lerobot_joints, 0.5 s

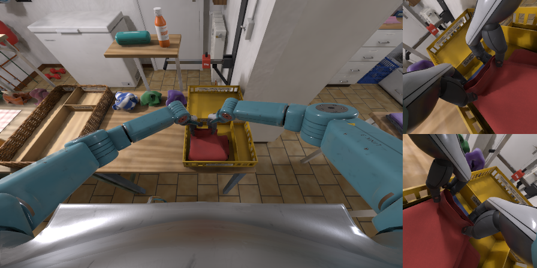R joints 69 19 -99 70 59 -46 50, 507 -57 64, -27 5 -96, 92 31 -24, 3, tips 16 38 125, 21 58 126, 4 56 126. L joints 51 16 -71 73 39 -62 49, 496 39 63, -26 -8 -96, -95 19 25, 0, tips 14 -38 124, 16 -54 125, 6 -45 63. Torso joints 418. Base. Head 0 57. Camera 105 0 661, 54 0 -84, 0 -100 0
{"right_j1.pos": 68.6, "right_j2.pos": 18.6, "right_j3.pos": -99.1, "right_j4.pos": 70.2, "right_j5.pos": 59.0, "right_j6.pos": -45.7, "right_j7.pos": 49.6, "right_grip.pos": 4, "right_thumb_x.pos": 15.8, "right_thumb_y.pos": 38.4, "right_thumb_z.pos": 124.8, "right_index_x.pos": 21.3, "right_index_y.pos": 57.8, "right_index_z.pos": 126.2, "right_middle_x.pos": 4.0, "right_middle_y.pos": 55.6, "right_middle_z.pos": 125.7, "left_j1.pos": 51.5, "left_j2.pos": 15.6, "left_j3.pos": -71.4, "left_j4.pos": 72.8, "left_j5.pos": 38.6, "left_j6.pos": -62.0, "left_j7.pos": 48.6, "left_grip.pos": 0, "left_thumb_x.pos": 14.1, "left_thumb_y.pos": -37.9, "left_thumb_z.pos": 124.1, "left_index_x.pos": 16.4, "left_index_y.pos": -53.9, "left_index_z.pos": 124.8, "left_middle_x.pos": 6.5, "left_middle_y.pos": -44.9, "left_middle_z.pos": 62.8, "t1.pos": 417.8, "forward.pos": 0.0, "left.pos": 0.0, "turn_left.pos": 0.0, "pan.pos": 0.0, "tilt.pos": 57.3}

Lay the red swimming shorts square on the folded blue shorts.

{"right_j1.pos": 67.7, "right_j2.pos": 15.1, "right_j3.pos": -98.6, "right_j4.pos": 62.3, "right_j5.pos": 63.2, "right_j6.pos": -44.5, "right_j7.pos": 43.3, "right_grip.pos": 0, "right_thumb_x.pos": 15.6, "right_thumb_y.pos": 41.7, "right_thumb_z.pos": 123.9, "right_index_x.pos": 20.6, "right_index_y.pos": 55.3, "right_index_z.pos": 125.3, "right_middle_x.pos": 4.2, "right_middle_y.pos": 54.9, "right_middle_z.pos": 125.5, "left_j1.pos": 51.9, "left_j2.pos": 13.2, "left_j3.pos": -71.1, "left_j4.pos": 66.8, "left_j5.pos": 39.9, "left_j6.pos": -60.0, "left_j7.pos": 46.2, "left_grip.pos": 0, "left_thumb_x.pos": 18.3, "left_thumb_y.pos": -62.6, "left_thumb_z.pos": 113.7, "left_index_x.pos": 21.6, "left_index_y.pos": -30.3, "left_index_z.pos": 113.0, "left_middle_x.pos": 6.5, "left_middle_y.pos": -45.0, "left_middle_z.pos": 62.7, "t1.pos": 417.8, "forward.pos": 0.1, "left.pos": -0.1, "turn_left.pos": 0.0, "pan.pos": 0.1, "tilt.pos": 57.3}
